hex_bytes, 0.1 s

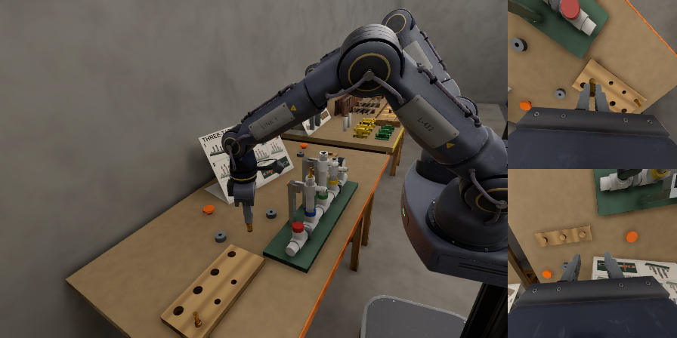R 237 386 1146, 1 100 0, -60 0 -80, 44. L -54 445 594, -1 100 0, -5 0 -100, 9. Base. Camera 628, -4 45 89, 100 9 0

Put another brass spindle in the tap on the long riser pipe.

80080080080080080098D8A0744742800800800FFF800800800
